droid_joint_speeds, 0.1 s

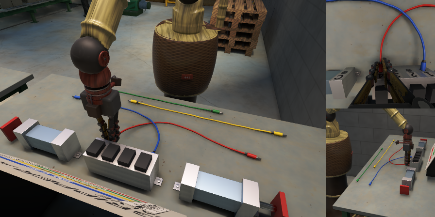R joints 26 46 21 68 1 46 -7, 672 -309 57, 0 1 -100, 33 94 1, 12. Torso joints 307. Camera 1089 -160 518, -78 3 -63, 3 100 2

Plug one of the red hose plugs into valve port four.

[0.00, 0.04, -0.03, -0.05, 0.01, 0.05, -0.02, 1.00, 0.000]
